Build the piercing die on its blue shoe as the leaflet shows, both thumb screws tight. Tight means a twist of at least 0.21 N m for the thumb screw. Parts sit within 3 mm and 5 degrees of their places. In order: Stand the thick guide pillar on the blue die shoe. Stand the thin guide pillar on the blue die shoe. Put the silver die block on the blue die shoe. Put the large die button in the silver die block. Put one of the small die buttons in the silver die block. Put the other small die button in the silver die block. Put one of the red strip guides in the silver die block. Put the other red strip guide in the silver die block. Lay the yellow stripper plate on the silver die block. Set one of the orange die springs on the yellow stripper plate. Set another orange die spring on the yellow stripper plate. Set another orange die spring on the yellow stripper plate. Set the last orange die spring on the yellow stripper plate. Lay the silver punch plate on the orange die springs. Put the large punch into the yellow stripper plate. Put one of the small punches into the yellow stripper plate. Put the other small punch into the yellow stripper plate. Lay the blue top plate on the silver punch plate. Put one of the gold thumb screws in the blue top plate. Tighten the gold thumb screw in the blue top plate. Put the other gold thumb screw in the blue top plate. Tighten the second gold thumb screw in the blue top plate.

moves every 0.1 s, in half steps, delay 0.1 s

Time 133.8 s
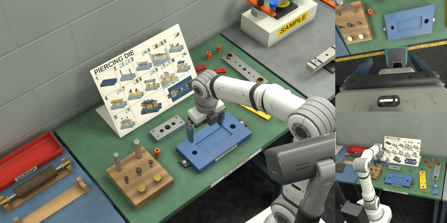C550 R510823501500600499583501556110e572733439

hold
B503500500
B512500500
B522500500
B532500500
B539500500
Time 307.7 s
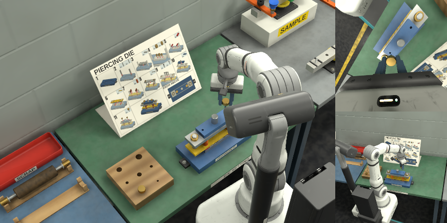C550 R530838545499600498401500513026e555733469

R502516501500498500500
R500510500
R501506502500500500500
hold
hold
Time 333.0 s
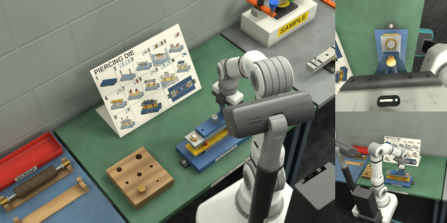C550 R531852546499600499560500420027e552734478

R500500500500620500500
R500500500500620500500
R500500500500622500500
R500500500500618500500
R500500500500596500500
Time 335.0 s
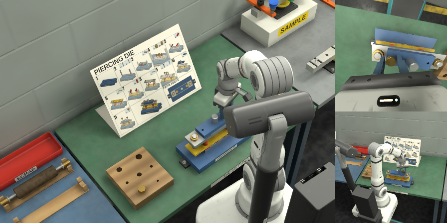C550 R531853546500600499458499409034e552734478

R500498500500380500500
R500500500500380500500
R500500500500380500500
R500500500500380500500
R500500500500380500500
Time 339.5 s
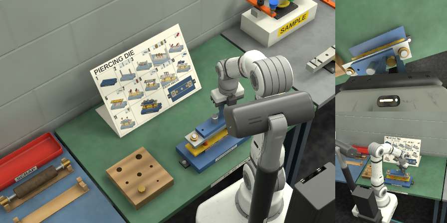C550 R531853546500600499596501528026e552734479

R501498498500622500500
R499498498500620500500
R498498499500620500500
R498500499500620500500
R498498499500620500500
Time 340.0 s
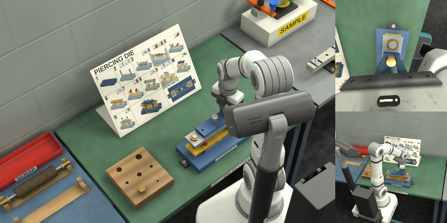C550 R531853546499600499560500420026e552734479

R498498499500620500500
R498498499500620500500
R498498499500622500500
R498498499500622500500
R498498499500616500500
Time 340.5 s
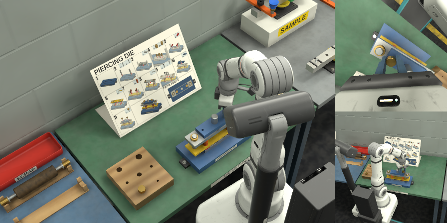C550 R531853546500600499465499406026e552734478

R498498499500596500500
R498498499500570500500
R498498499500538500500
hold
hold
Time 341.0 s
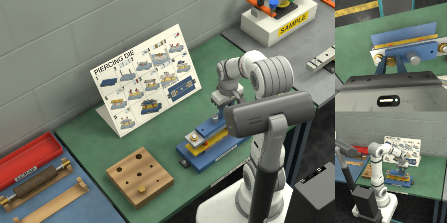C550 R531853546500600499416500446026e552734478

hold
R500498500500500500510
R500498500500500500507
hold
hold
R500500500500486500500
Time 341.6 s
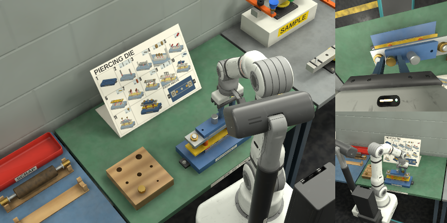C550 R531853546500600499416500446033e552733478

R500500500500464500500
R500500500500436500500
R500500500500408500500
R500500500500390500500
R500500500500384500500
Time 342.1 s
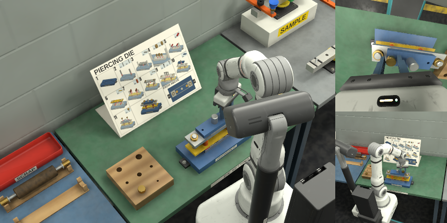C550 R531853546500600500446499416033e552734478

R500500500500384500500
R500500500500384500500
R500500500500384500500
R500500500500384500500
R500500500500384500500
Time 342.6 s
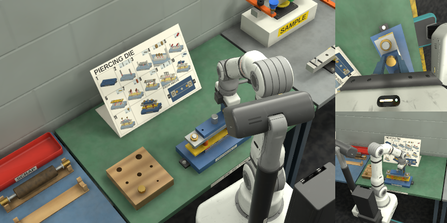C550 R531853546499600500547500412033e552734478

R500500500500384500500
R500500500501384498500
R500498500501384498500
R500498500500384500500
R500500500500384500500
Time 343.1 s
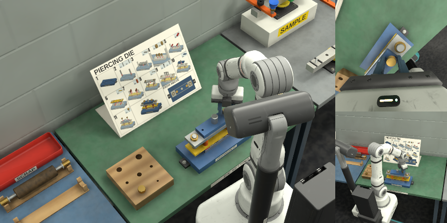C550 R531853546500600500600500498033e552734478

R500500500500384500500
R500500500501384498500
R500500500500384500500
R500500500500382500500
R500500500500396500500
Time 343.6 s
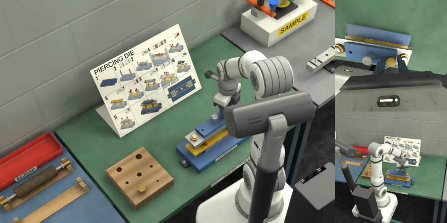C550 R531853546499600499550501587033e552734478

R500500500501420498500
R500500500500448500491
R500500500500476500500
hold
R500498500500500500491
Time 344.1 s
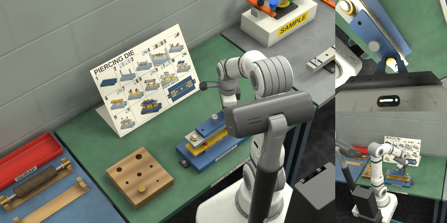C550 R531853546500600499489501599027e552734479

hold
hold
R500498500500514500500
R500498500500536500500
R500498500500566500500
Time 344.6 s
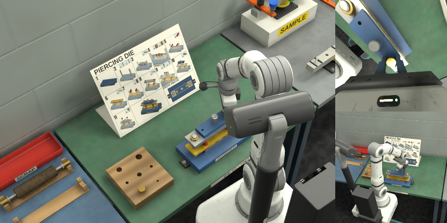C550 R531853546500600499493501600026e552734479

R500498500500594500500
R500498500500612500500
R500500500500618500500
R500500500500618500500
R500498500500618500500
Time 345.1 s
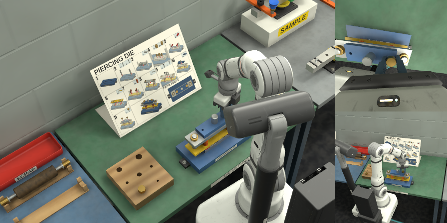C550 R531853546500600499577501564026e552734479

R500498500500618500500
R500498500500618500500
R500498500500618500500
R500500500500618500500
R498500499500620500500
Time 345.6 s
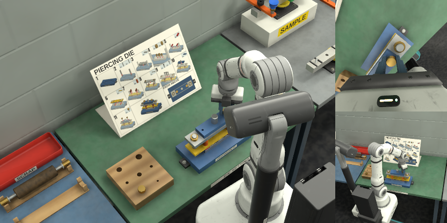C550 R531853546500600499596500473026e552734479

R498498499500620500500
R498498499500618500500
R498498499500618500500
R498498499500618500500
R498500499500618500500
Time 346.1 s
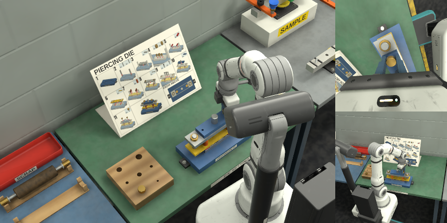C550 R531853546500600499521499402026e552734479

R498500499500606500500
R500500500500586500500
R500500500500558500500
hold
R500500500500508500500
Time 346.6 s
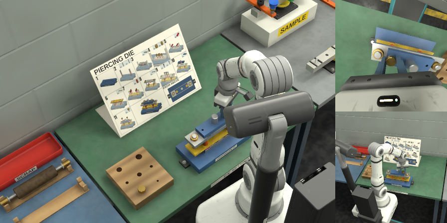C550 R531853546500600499443499418027e552734479

hold
hold
R501500498500502500514
hold
hold
hold
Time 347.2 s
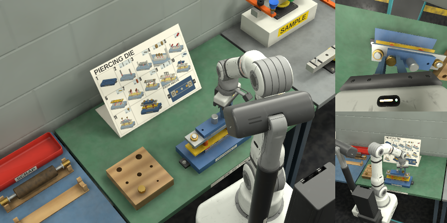C550 R531853546500600499440499420033e552734479

hold
hold
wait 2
R500482500
R498462499500498500500
R492440491500492500500
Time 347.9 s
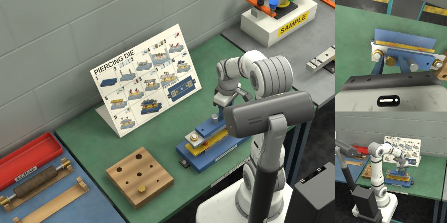C550 R531852546500600499440499420040e552733478

R478428481500480500500
R453436460500456500500
R428458438500434500500
R415484426500422500500
R412502423500418500503
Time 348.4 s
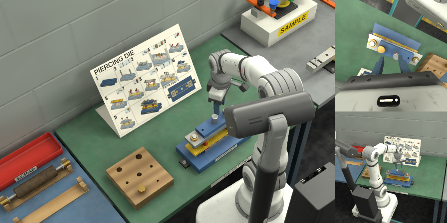C550 R522837538500600500466500406040e556733464

R412514423498418499500
R410522422498418501500
R410530422498416501500
R411534420498416501500
R411536420498416501500
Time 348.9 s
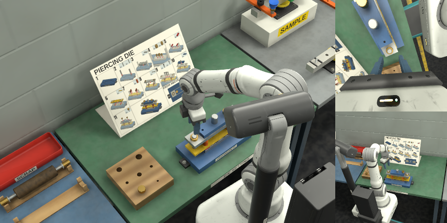C550 R499840517501600500539500408043e557733464

R411536420499416502500
R411538420499418502500
R409540420498418501500
R408542422498416501500
R412542423498418501500
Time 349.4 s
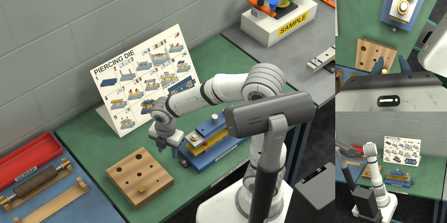C550 R476850496501600500592499460043e544733470

R420540429498426501500
R430538438498436499503
R448532456500452500500
R467526472499468502500
R484516485499484502500
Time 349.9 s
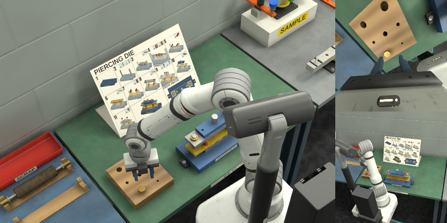C550 R456860479501600500597499523046e523738470

R493510494498494501500
hold
R500502500
R500502500500500500500
hold
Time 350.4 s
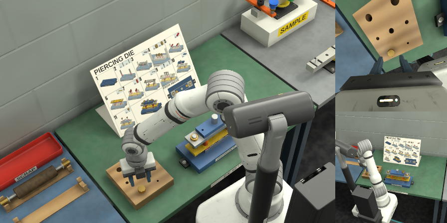C550 R455862478501600499596500528046e521739470

R500500500
hold
hold
R500512500
R500528500
R500548500
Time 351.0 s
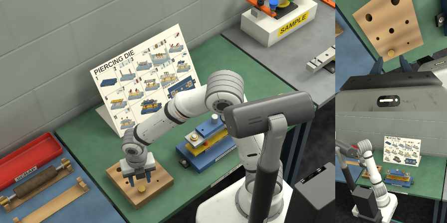C550 R455863478501600499596500528046e521739470

R500556500
R501550498
R500536500
R502520501
R502510501500500500491
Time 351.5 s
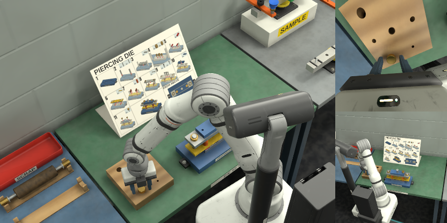C550 R455875478501600499596499528046e512743471

hold
hold
R500500500500500500491
hold
R500500500500500500491
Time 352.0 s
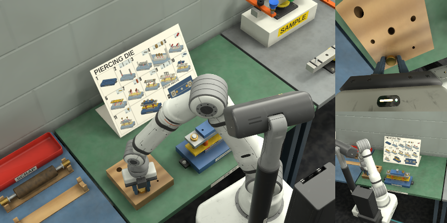C550 R455876478501600499596499528031e511744471

hold
R500500500500500500491
hold
hold
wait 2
R500482500
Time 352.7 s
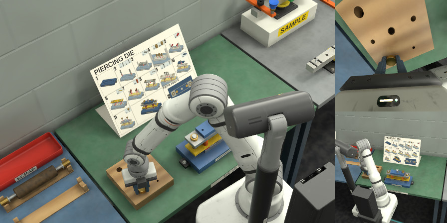C550 R455876478501600499596499528027e511744471

R502464501500498500500
R507452504500490500500
R513450512500480500500
R528450527502458499500
R538454536502438501500
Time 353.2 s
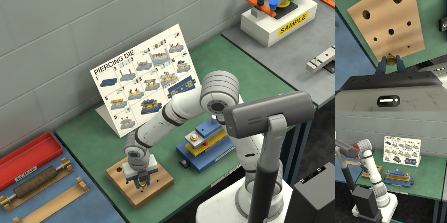C550 R456866479500600499592500538027e518740471

R547460540500424500500
R549462545500418500500
R553464548501416498500
R553464548502414499500
R551466546502414499500
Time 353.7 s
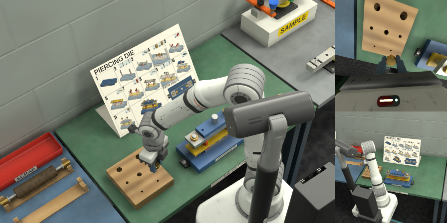C550 R469856491500600499545501589027e534735472

R551466546501414498500
R553468546501416498500
R551468548501416498500
R551470548502414501500
R551470548502414501500
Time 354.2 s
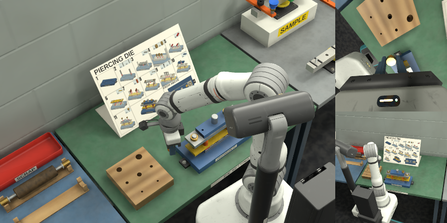C550 R483847503500600499469501595027e548733470

R553472546502414499500
R553474546501414498500
R551476548501414498500
R551478548502414499500
R551482548502414499500
